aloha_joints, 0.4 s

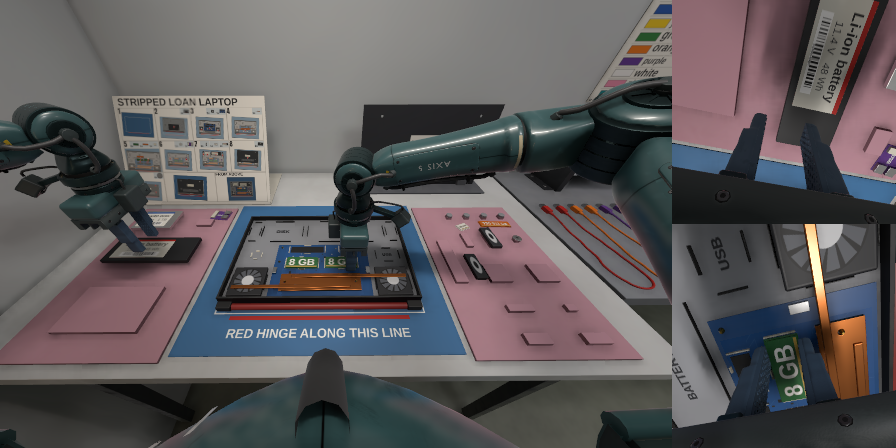R joints 107 21 -111 101 -77 72 168, 426 -47 27, 0 0 -100, -100 4 0, 27. L joints 119 66 -116 101 -79 88 -61, 443 365 91, 0 0 -100, 100 -4 0, 33. Torso joints 250. Base. Head -2 41. Camera 112 -4 404, 75 -3 -66, -4 -100 0
[2.074, 1.157, -2.030, 1.757, -1.375, 1.541, -1.057, 0.30, 1.861, 0.360, -1.942, 1.766, -1.347, 1.265, 2.931, 0.24, 0.250, 0.000, 0.000, 0.000, -0.041, 0.719]

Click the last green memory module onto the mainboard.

[2.075, 1.155, -2.029, 1.755, -1.373, 1.543, -1.057, 0.30, 1.857, 0.361, -1.944, 1.766, -1.349, 1.262, 2.932, 0.00, 0.249, 0.000, 0.000, 0.000, -0.040, 0.719]
